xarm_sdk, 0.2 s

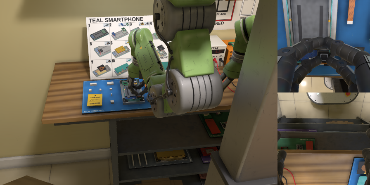R 237 -81 139, 0 0 -100, 0 100 0, 126, tips 18 -74 147, 18 74 147, -18 74 147, -18 -74 147. L 456 222 55, 17 -1 -99, -4 -100 0, 0, tips 18 5 146, 18 -6 146, -18 -11 147, -18 12 147. Camera -478 404 691, 81 -16 -56, -18 -98 2
right.set_servo_cartesian([237.1, -80.6, 138.8, -180.0, -0.1, 180.0])
right.set_gripper_position(850)
right.move_thumb(18.4, -73.8, 146.7)
right.move_index(18.4, 73.7, 146.7)
right.move_middle(-18.4, 73.6, 146.7)
right.move_ring(-18.4, -73.7, 146.7)
left.set_servo_cartesian([456.1, 222.5, 54.7, 179.9, -9.9, -2.5])
left.set_gripper_position(0)
left.move_thumb(18.4, 5.3, 145.8)
left.move_index(18.4, -6.0, 146.0)
left.move_middle(-18.4, -10.6, 147.5)
left.move_ring(-18.4, 12.1, 147.4)

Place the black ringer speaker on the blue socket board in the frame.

right.set_servo_cartesian([237.1, -80.7, 138.8, -180.0, 0.0, 180.0])
left.set_servo_cartesian([455.8, 222.1, 49.3, 179.8, -9.9, -2.5])
left.move_thumb(18.4, -2.3, 142.3)
left.move_index(18.4, 5.5, 140.5)
left.move_middle(-18.4, 5.2, 140.3)
left.move_ring(-18.4, -4.3, 140.4)
